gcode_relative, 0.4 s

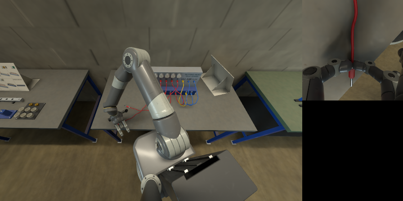R 423 245 815, -5 -1 -100, -99 -13 5, 0, tips 0 -13 157, 30 107 169, 0 9 160, -30 108 169. Base. Head -24 56. Camera 5 128 1699, 50 -22 -83, -40 -91 0

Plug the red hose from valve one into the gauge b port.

G91 G1 X-0.1 Y0.0 Z19.8
M100 (thumb) 0.0 -8.2 5.6
M100 (index) 0.0 3.3 -1.9
M100 (middle) 0.0 12.6 10.2
M100 (ring) 0.0 3.3 -1.9
